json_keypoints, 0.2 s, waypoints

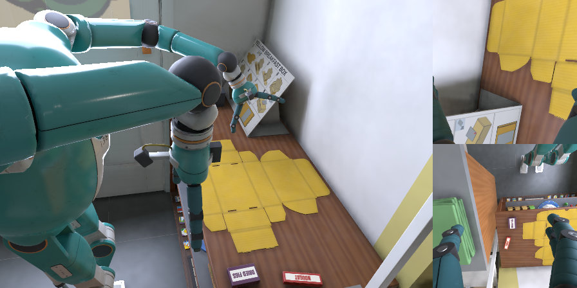R 312 -365 1107, 0 0 -100, 0 100 0, 126, tips 0 -75 146, 12 74 147, -12 74 147. L 660 173 912, 53 -27 -80, -85 -12 -52, 126, tips 0 102 126, 12 -103 129, -12 -103 129. Base. Camera 241 -733 1533, 23 76 -61, 97 -22 8
{"right": {"points": [311.6, -365.5, 1226.6, 311.8, -438.3, 1106.4, 312.0, -292.2, 1106.7], "thumb": [0.0, -75.0, 145.6], "index": [11.5, 73.7, 146.7], "middle": [-11.5, 73.7, 146.7]}, "left": {"points": [596.6, 205.9, 1008.7, 598.2, 164.6, 874.5, 722.0, 181.8, 950.1], "thumb": [0.0, 102.3, 125.9], "index": [11.5, -102.9, 128.7], "middle": [-11.5, -102.9, 128.7]}, "base": [0.0, 0.0, 0.000]}

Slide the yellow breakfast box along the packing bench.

{"right": {"points": [311.8, -365.7, 1226.5, 312.0, -438.4, 1106.3, 312.1, -292.3, 1106.7], "thumb": [0.0, -74.9, 145.6], "index": [11.5, 73.6, 146.8], "middle": [-11.5, 73.6, 146.8]}, "left": {"points": [589.8, 212.7, 997.2, 581.6, 176.4, 861.8, 710.6, 196.4, 927.4], "thumb": [0.0, 101.6, 125.9], "index": [11.5, -102.8, 128.8]}}
